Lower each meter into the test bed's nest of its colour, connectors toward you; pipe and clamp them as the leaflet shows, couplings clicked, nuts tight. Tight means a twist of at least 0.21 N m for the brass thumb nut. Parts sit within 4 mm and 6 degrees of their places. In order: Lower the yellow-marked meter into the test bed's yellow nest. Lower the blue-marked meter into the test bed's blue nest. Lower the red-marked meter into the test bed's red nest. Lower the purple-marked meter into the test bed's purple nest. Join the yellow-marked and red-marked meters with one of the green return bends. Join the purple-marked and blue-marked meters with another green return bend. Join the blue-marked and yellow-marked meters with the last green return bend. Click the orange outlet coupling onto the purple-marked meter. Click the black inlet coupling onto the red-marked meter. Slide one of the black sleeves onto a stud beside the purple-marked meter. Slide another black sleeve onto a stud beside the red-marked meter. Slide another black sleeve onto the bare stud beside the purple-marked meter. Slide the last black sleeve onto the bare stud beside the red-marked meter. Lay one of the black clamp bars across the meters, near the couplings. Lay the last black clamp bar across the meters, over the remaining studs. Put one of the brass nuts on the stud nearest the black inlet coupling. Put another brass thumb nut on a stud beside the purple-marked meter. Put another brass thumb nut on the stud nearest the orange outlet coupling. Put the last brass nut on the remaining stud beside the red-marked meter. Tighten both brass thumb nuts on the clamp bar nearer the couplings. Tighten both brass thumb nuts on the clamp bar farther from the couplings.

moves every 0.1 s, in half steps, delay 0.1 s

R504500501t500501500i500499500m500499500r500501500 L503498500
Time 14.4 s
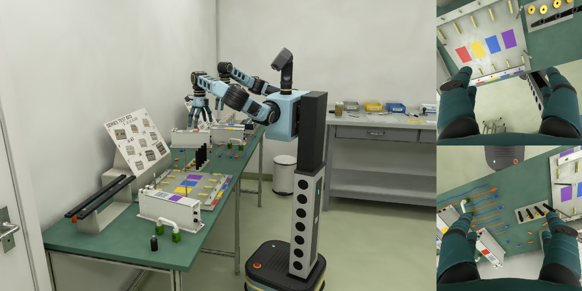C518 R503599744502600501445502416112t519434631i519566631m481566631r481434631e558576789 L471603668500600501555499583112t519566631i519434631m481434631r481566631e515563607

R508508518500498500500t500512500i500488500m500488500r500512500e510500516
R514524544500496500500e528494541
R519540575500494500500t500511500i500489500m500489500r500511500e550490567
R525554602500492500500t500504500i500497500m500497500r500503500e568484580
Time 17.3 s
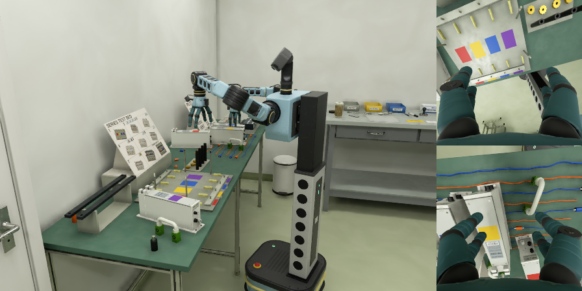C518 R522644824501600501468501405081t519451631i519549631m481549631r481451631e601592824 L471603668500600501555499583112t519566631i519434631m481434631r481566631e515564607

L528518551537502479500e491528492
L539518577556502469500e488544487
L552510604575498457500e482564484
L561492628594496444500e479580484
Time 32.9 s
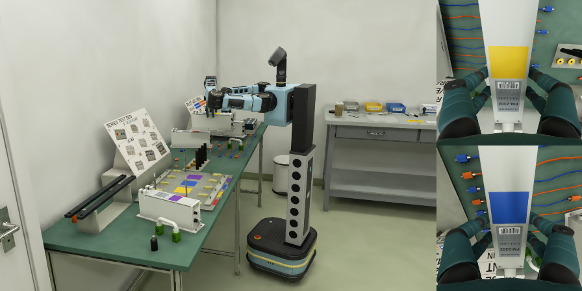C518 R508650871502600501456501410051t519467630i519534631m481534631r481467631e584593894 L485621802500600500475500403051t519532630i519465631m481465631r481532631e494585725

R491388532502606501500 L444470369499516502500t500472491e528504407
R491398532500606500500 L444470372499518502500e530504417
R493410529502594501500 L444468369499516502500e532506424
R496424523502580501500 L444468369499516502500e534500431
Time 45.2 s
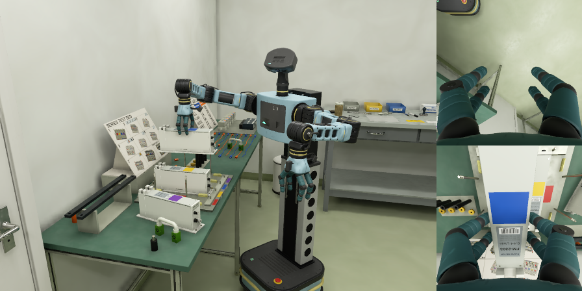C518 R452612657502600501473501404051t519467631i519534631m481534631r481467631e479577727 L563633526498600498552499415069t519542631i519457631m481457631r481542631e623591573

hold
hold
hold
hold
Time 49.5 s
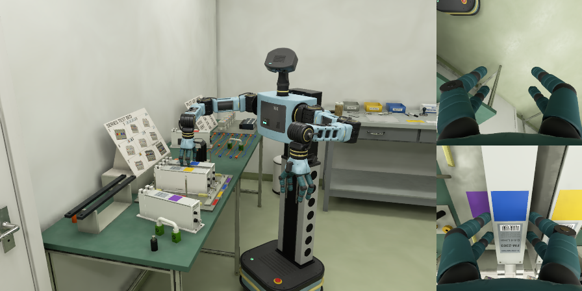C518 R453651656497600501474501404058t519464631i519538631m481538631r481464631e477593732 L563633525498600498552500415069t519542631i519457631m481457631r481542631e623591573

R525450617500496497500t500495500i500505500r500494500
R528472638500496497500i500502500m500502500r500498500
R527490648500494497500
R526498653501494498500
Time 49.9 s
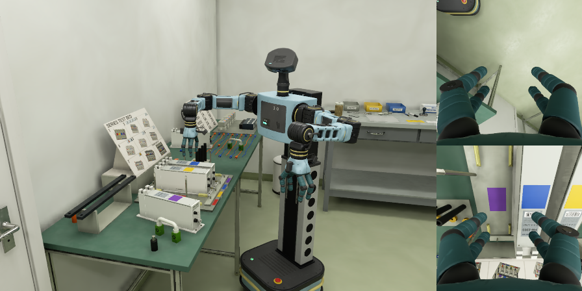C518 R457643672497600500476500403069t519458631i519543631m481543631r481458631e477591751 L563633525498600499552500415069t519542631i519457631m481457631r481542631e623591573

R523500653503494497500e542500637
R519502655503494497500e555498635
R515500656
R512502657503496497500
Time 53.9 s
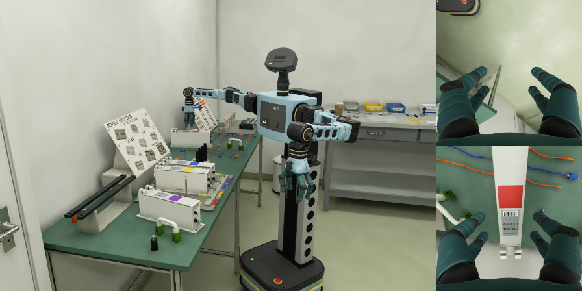C518 R444646824501600501493501400077t519453631i519546631m481547631r481454631e520592804 L563633525498600498552499415069t519542631i519457631m481457631r481542631e622591573

R505568497500498500500
R503560500
R501542498
hold
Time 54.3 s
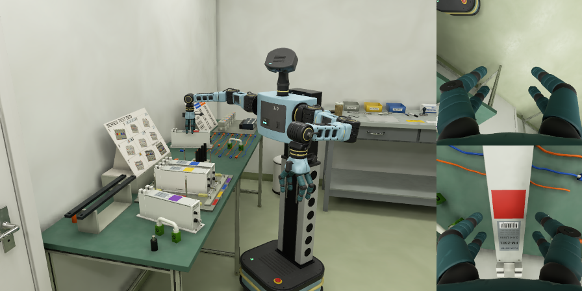C518 R444656823501600501494501400082t519451631i519548631m481549631r481451631e521594804 L563633526498600498552499415069t519542631i519457631m481457631r481542631e622591573

R503508500
hold
hold
Rt500507501i500494500m500495500r500506500
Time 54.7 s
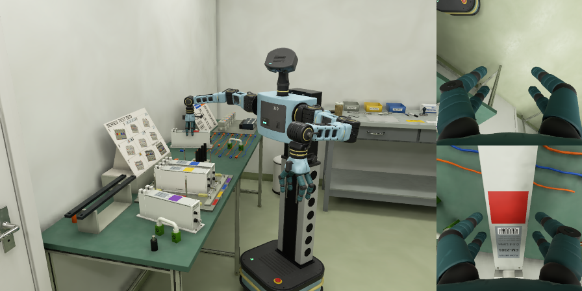C518 R444659823501600501494501400082t519451631i519548631m481549631r481451631e520594804 L563633526498600498552499415069t519542631i519457631m481457631r481542631e622591573

Rt500513501i500488500m500489500r500512500
Rt500513500m500489500
Rt500511500i500488500m500489500r500512500
Rt500511500i500488500m500488500r500512500
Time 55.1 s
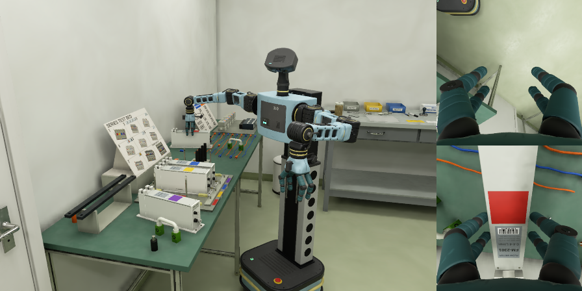C518 R444659823501600501494501400058t519463631i519537631m481539631r481462631e520594804 L563633526498600498552499415069t519542631i519457631m481457631r481542631e622591573

Rt500501500i500499500m500499500r500501500
Rt500512497i500482496m500483496r500518496
Rt500525492i500463487m500464488r500536487
Rt500534488i500451478m500453479r500548478
Ri500453478r500547479
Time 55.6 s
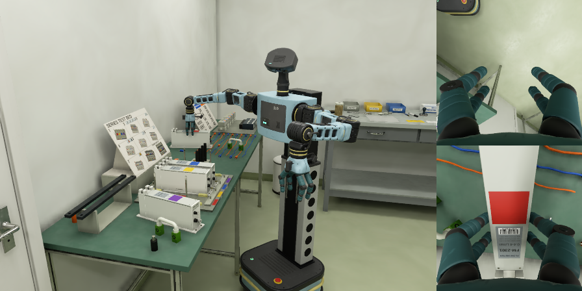C518 R444660823501600501494501400051t519467630i519534631m481534631r481466631e520594804 L563633526498600498552499415069t519542631i519457631m481457631r481542631e622591573

Rt500532489i500453478
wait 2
R502466494
R504438483500502500500
R508416451502504501500
R517412417502506501500
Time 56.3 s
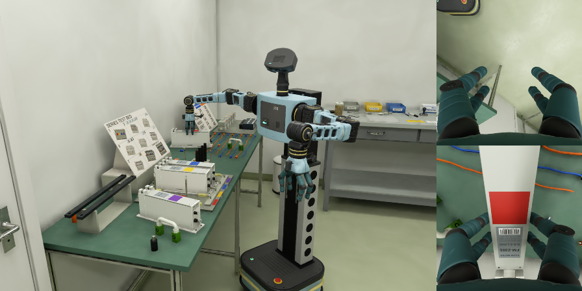C518 R444656822502600501494501400051t519467630i519534631m481534631r481467631e522593805 L562633526499600498552499415069t519542631i519457631m481457631r481542631e622591573

R522410387500506503500
R524418372499506502500e520498507
R521426367499506502500e512502505
R519434365500508500500e498504499
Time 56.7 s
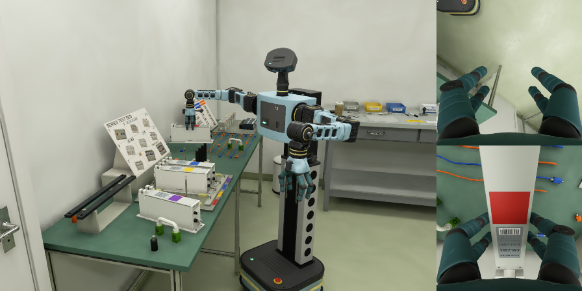C518 R447644806501600502490502400051t519467630i519534631m481534631r481467631e526593806 L563633526498600498552499415069t519542631i519457631m481457631r481542631e623591573

R519436365500508500500
R522436365499508502500
R523436364499506502500
R525438362497506500500
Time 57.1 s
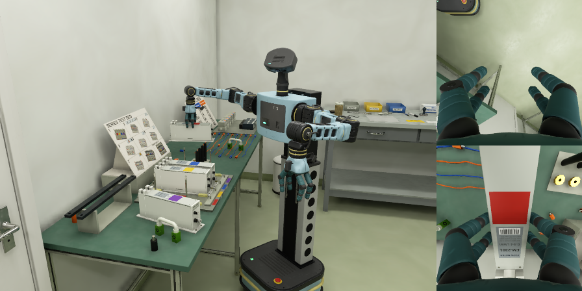C518 R448637788501600502487502401051t519467630i519534631m481534631r481467631e525593806 L562633526499600498552499415069t519542631i519457631m481457631r481542631e623591573

R523438364497506500500
R523438364497508500500
R522438365499508502500
R522436365
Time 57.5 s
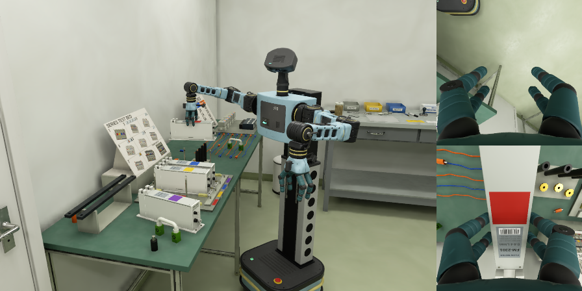C518 R452628765501600501482502402051t519467630i519534631m481534631r481467631e517592803 L563633526498600498552499415069t519542631i519457631m481457631r481542631e623591573

R523436364500506500500
R523434364499506502500
R523436364499508502500
R522436365499508502500
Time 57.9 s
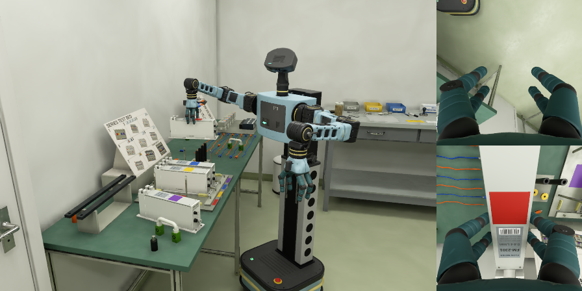C518 R454620747501600502479502402051t519467630i519534631m481534631r481467631e508591798 L563633526498600498552499415069t519542631i519457631m481457631r481542631e623591573

R522438365499508502500e415478421
R521442370499506502500
R519466387499506502500
R517490411
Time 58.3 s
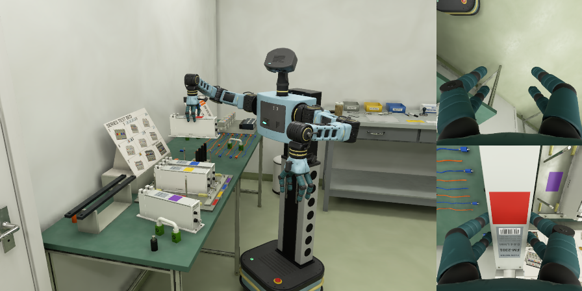C518 R457612726501600502475502403051t519467630i519534631m481534631r481467631e495588786 L563633526498600498552499415069t519542631i519457631m481457631r481542631e623591573

R513502442
R509502471
hold
hold
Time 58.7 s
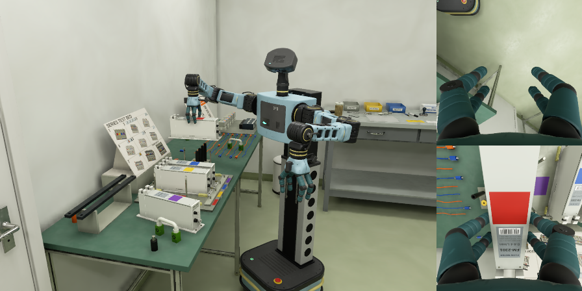C518 R459612714501600502473502404051t519467630i519534631m481534631r481467631e489587779 L563633525498600498552499415069t519542631i519457631m481457631r481542631e623591573

hold
R503492500
hold
hold
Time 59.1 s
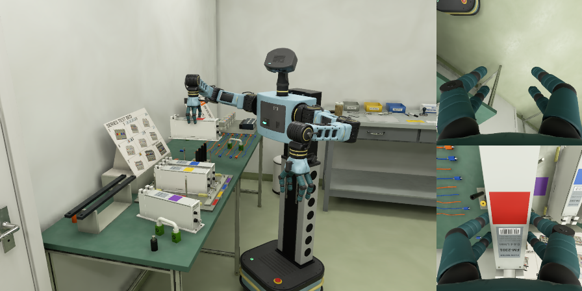C518 R459612714501600501473502404051t519467630i519534631m481534631r481467631e489587779 L563633525498600498552499415069t519542631i519457631m481457631r481542631e623591573

B501502500
B506507500
B513514500
B520522500
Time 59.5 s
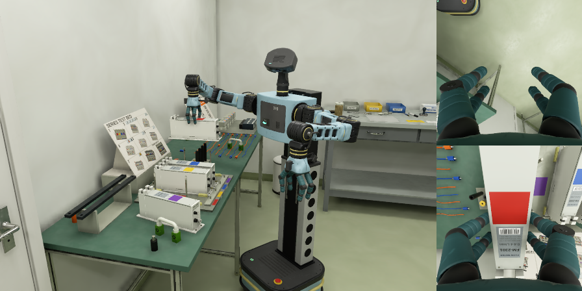C518 R459612713501600501473501404051t519467630i519534631m481534631r481467631e489587778 L563632524498600498552499415069t519542631i519457631m481457631r481542631e623591572

B526529501
B532535501
B537541501
B541546500
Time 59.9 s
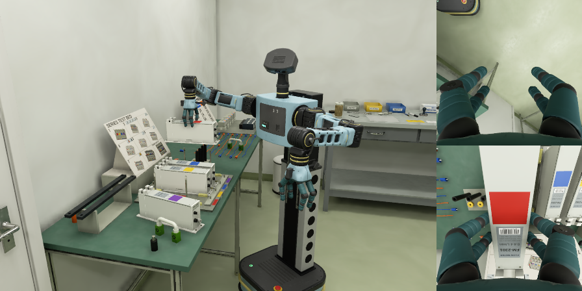C518 R455613695501600501473502404051t519467630i519534631m481534631r481467631e486587762 L560633507498600498552499415069t519542631i519457631m481457631r481542631e620591557

B544550500
B546552501
B548554501
B548554501
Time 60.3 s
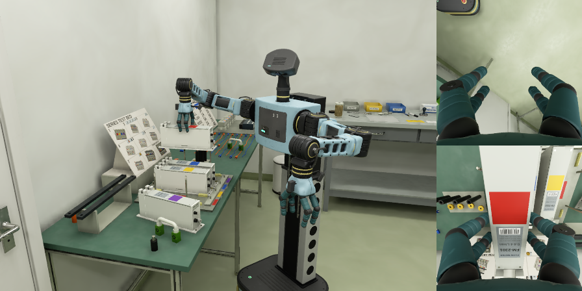C518 R450613664501600501474501404051t519467630i519534631m481534631r481467631e480587729 L555633476498600498553499415069t519542631i519457631m481457631r481542631e615591523

B548553500
B546551501
B543548501
B539544501
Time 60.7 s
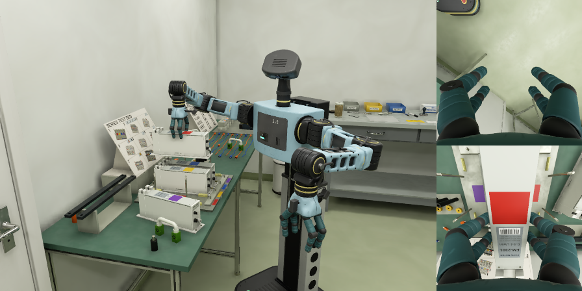C518 R446613638501600501474502404051t519467630i519534631m481534631r481467631e476587707 L551633450498600498553500415069t519542631i519457631m481457631r481542631e611591502

B534539500
B529533500
B523526500
B517518500
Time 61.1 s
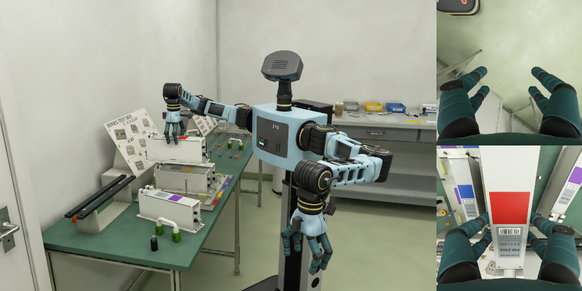C518 R443612618501600501474502403051t519467630i519534631m481534631r481467631e473587686 L548634430498600499553500415069t519542631i519457631m481457631r481542631e609591480

B510510500
hold
hold
hold
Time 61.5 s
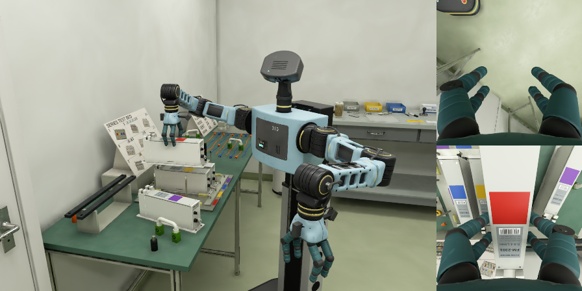C518 R442613613501600501474502403051t519467630i519534631m481534631r481467631e472587679 L547633425498600498553500415069t519542631i519457631m481457631r481542631e607591473

hold
hold
R503522497
R503556500500500503500
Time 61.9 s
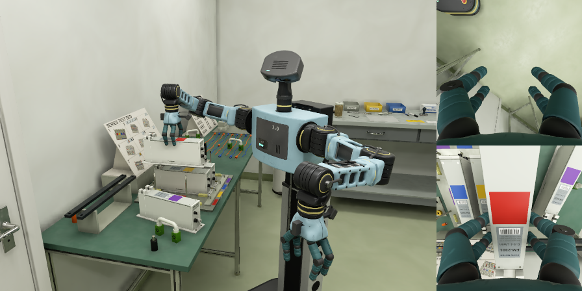C518 R442613613501600501474502404051t519467630i519534631m481534631r481467631e472587679 L547633425498600498553499415069t519542631i519457631m481457631r481542631e607591473

R506592502
R506610502
R506622500500498503500
R504622498
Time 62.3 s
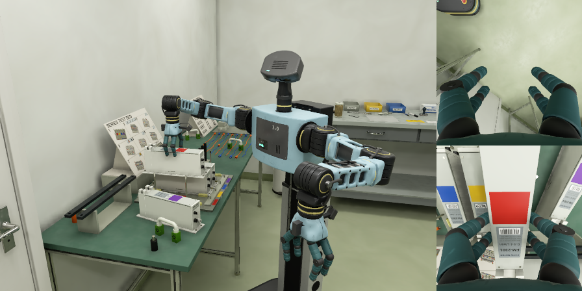C518 R442630613500600501474501404051t519467630i519534631m481534631r481467631e474591682 L547633426498600498553499415069t519542631i519457631m481457631r481542631e607591473

R504612498
R504592498499500504500
R506558500
hold
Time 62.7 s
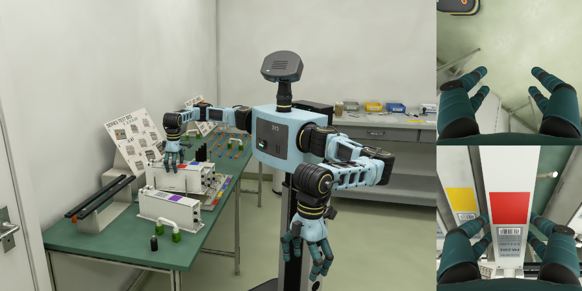C518 R442647613499600501474501403051t519467630i519534631m481534631r481467631e475594684 L547633425498600498553499415069t519542631i519457631m481457631r481542631e607591473

hold
hold
hold
R502510501502498501500
R500528503
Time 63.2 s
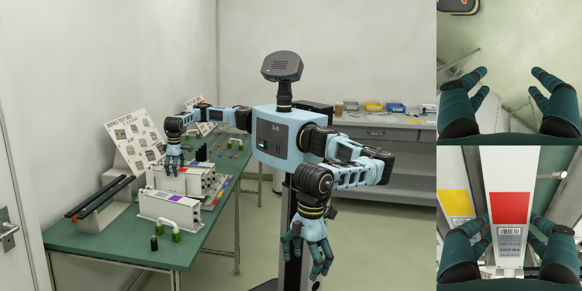C518 R442649613499600501474501403051t519467630i519534631m481534631r481467631e475595684 L547633425498600498553499415069t519542631i519457631m481457631r481542631e607591473

R502540504
R503540503
R503524503
hold
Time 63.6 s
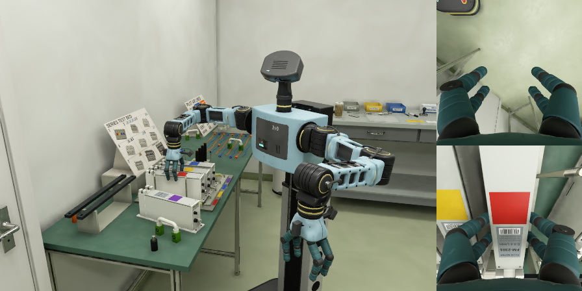C518 R442655613499600502475501403051t519467630i519534631m481534631r481467631e475596684 L547633425498600498553499415069t519542631i519457631m481457631r481542631e607591473

hold
hold
R502496501
hold
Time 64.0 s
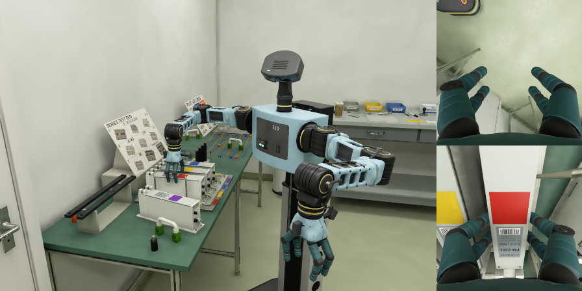C518 R442656613499600501475501403051t519467630i519534631m481534631r481467631e475596684 L547633425498600498553499415069t519542631i519457631m481457631r481542631e607591473

R502502501500500500500t500524493i500463487m500464487r500536487
Rt500508499i500486498m500487498r500513498
R502496501t500499500i500501500m500501500r500499500
R501468498t500497500i500503500m500503500r500497500
R501436493500502500500t500495500i500505500m500505500r500495500
R500414463500506500500t500492500i500508500m500508500r500492500e472482468
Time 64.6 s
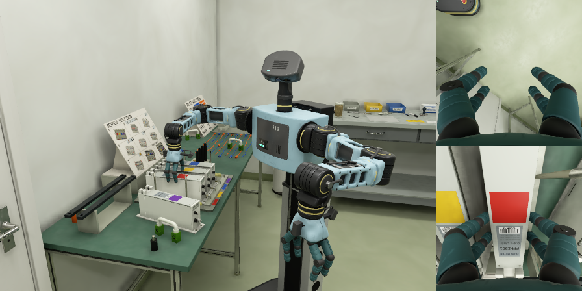C518 R442653613499600501475501403058t519463630i519537631m481537631r481463631e475596684 L547633425498600498553499415069t519542631i519457631m481457631r481542631e607591473

R499416428500510500500t500492500i500506500m500506500r500492500e453482435
R498438392501514498500t500496501r500496500
R497460370500518497500i500501500
R496476359500520497500
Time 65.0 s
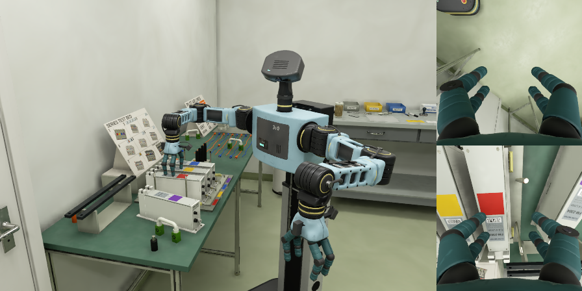C518 R441643602499600502470501405070t519456631i519543631m481542631r481457631e470594676 L548633425498600498553499415069t519542631i519457631m481457631r481542631e607591473

R497482354498522499500
R500484354498520499500
R501490355498520499500e472492359
R501506377497516500500
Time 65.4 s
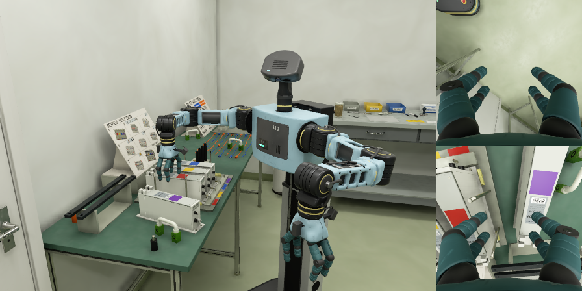C518 R441640577502600502458503409069t519457631i519543631m481542631r481457631e460594650 L547633425498600498553499415069t519542631i519457631m481457631r481542631e607591473

R501524405499514502500
R500528445
hold
hold
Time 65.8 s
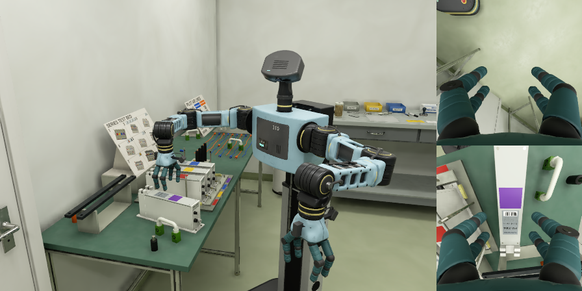C518 R441643564502600502453503412069t519457631i519543631m481543631r481457631e459594638 L547633425498600498553500415069t519542631i519457631m481457631r481542631e607591473

R502502501497500500500
hold
hold
R499520504t500494500i500506500m500506500r500494500
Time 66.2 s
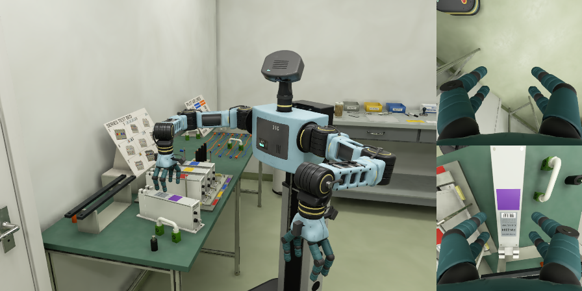C518 R441643564502600501453502412069t519457631i519543631m481543631r481457631e459594638 L548633425498600498553500415069t519542631i519457631m481457631r481542631e607591473

R499542507
R498562509499502502500m500506500
R501570508i500503500
R500568506
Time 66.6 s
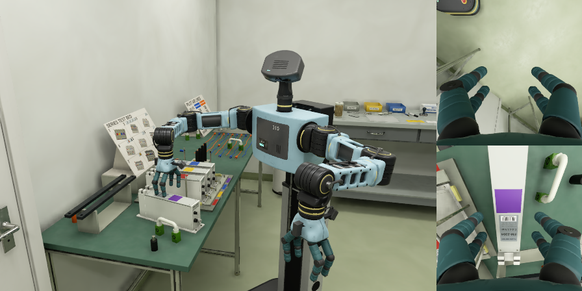C518 R441650565502600501452502412080t519452631i519548631m481548631r481452631e459596639 L547633425498600498553500415069t519542631i519457631m481457631r481542631e607591473

R500562506
R502542504
R502524504
hold
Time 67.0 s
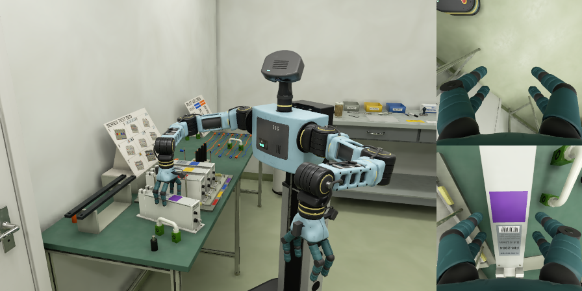C518 R441659565501600501452501412081t519451631i519549631m481549631r481451631e460601639 L547633425498600498553500415069t519542631i519457631m481457631r481542631e607591473

hold
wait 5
R500498506
hold
hold
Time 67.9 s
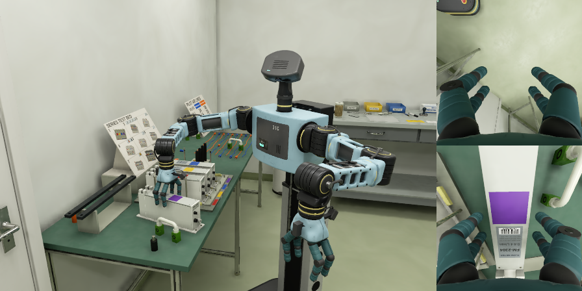C518 R441659565501600501452501412081t519451631i519549631m481549631r481451631e460601640 L547633425498600498553500415069t519542631i519457631m481457631r481542631e607591473

R500500503
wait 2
Rt500505500i500494500m500494500r500506500
Rt500511500i500488500m500488500r500512500
Rt500511500m500488500r500512500
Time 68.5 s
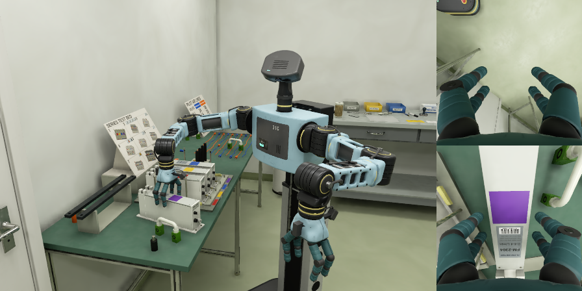C518 R441659565501600501452501412077t519453631i519547631m481547631r481453631e460601640 L547633425498600498553500415069t519542631i519457631m481457631r481542631e607591473

Rt500511500i500488500m500488500r500512500
Rt500511500i500488500m500488500r500512500
Rt500504499i500493499m500493499r500507499
Rt500514497i500477495m500477495r500522495
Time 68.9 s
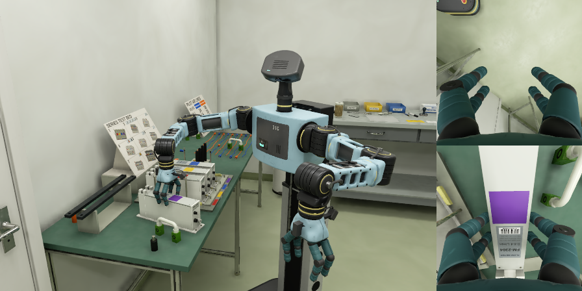C518 R441659565501600501452501412052t519467631i519534631m481534631r481467631e460601640 L547633425498600498553500415069t519542631i519457631m481457631r481542631e607591473

Rt500526492i500460486m500460486r500539486
Rt500533489i500451478m500451478r500548478
Ri500452478
Rt499531489
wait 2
R502464504
R502426504e497466500
R502384501
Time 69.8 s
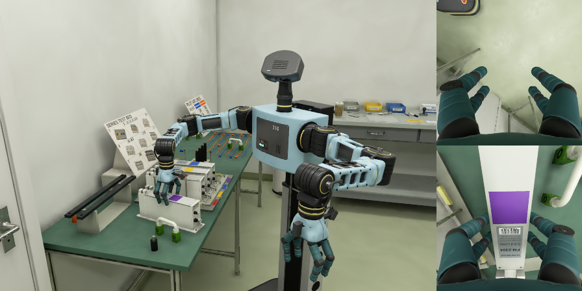C518 R440657565501600501452502412051t518467630i519534631m481534631r481467631e460600640 L547633425498600498553500415069t519542631i519457631m481457631r481542631e607591473

R503356503
R508338512
R509338526500498500500
R509352550500496500500
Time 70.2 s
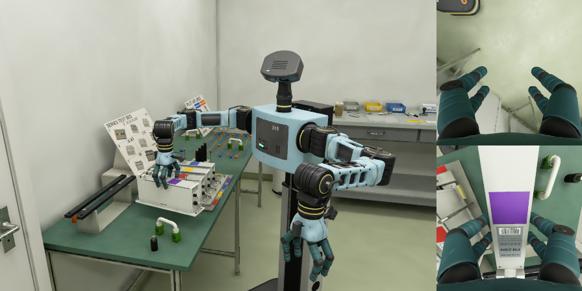C518 R441638566502600501452501412051t518467630i519534631m481534631r481467631e459594640 L547633425498600498553500415069t519542631i519457631m481457631r481542631e607591473

R512372577e506454553
R517396602500494500500e513456583
R521418622500492500500e520462602
R525442636500492500500e528478614
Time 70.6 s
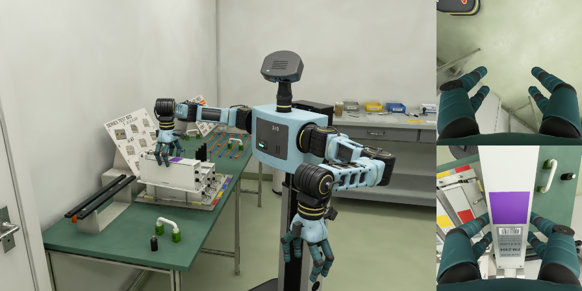C518 R443619579502600500455501411051t518467630i519534631m481534631r481467631e461585651 L547633425498600499553500415069t519542631i519457631m481457631r481542631e607591473

R528462644502492501500e537494622
R527478648503492500500e547506626
R529486650503490500500
R529490650503490500500
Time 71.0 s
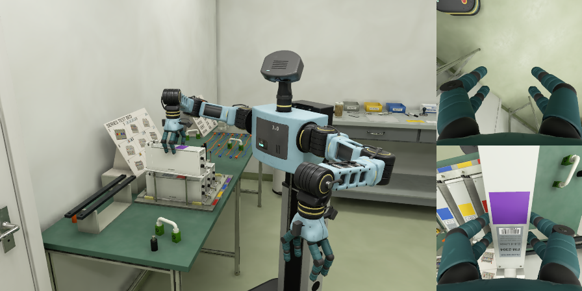C518 R446615598501600500458501409051t518467630i519534631m481534631r481467631e465584666 L547633425498600499553500415069t519542631i519457631m481457631r481542631e607591473

R529492650501490498500
R527492648501492498500
R527494648503492500500
R527492646503492500500
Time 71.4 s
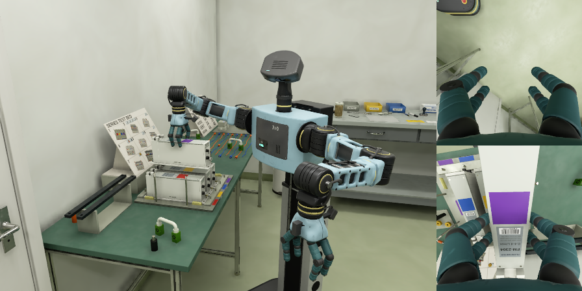C518 R450615624502600500464501407051t518467630i519534631m481534631r481467631e480588689 L547633426498600498553500415069t519542631i519457631m481457631r481542631e607591473

R528492647503492500500
R528490647503492500500
R528488647502492501500
R530488648502492501500e618512553
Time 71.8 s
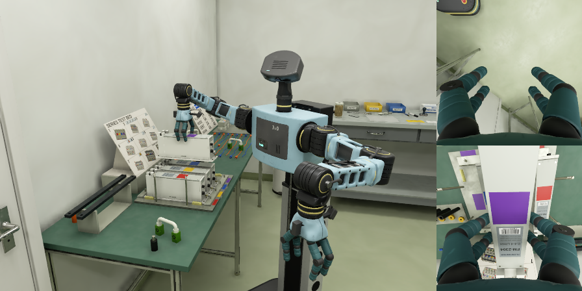C518 R453615646502600501468501405051t518467630i519534631m481534631r481467631e498592702 L547633426498600498553499415069t519542631i519457631m481457631r481542631e607591473

R530492648502492501500e629498544 Le496496502
R530502645503492500500e634480535
R528518636503492500500e632462522
R520552599e616448511
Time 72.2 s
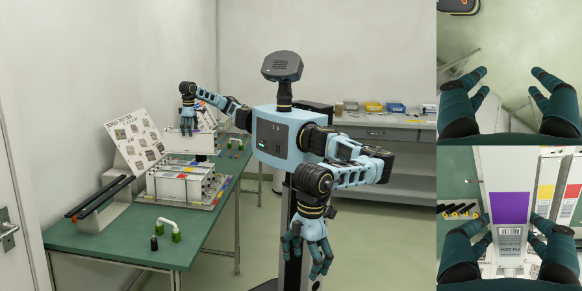C518 R457616666502600500472500404051t518467630i519534631m481534631r481467631e513592707 L547633426498600498553499415069t519542631i519457631m481457631r481542631e607590473

R514588560
R508616528
R506628511
R506620505
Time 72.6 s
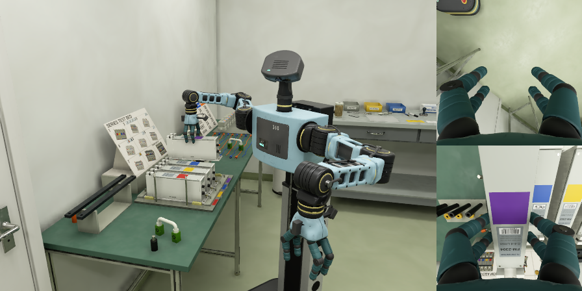C518 R458634676502600501473502404051t518467630i519534631m481534631r481467631e529586708 L547633426498600498553499415069t519542631i519457631m481457631r481542631e607590473

R506602502
R507564501
R506530500
hold
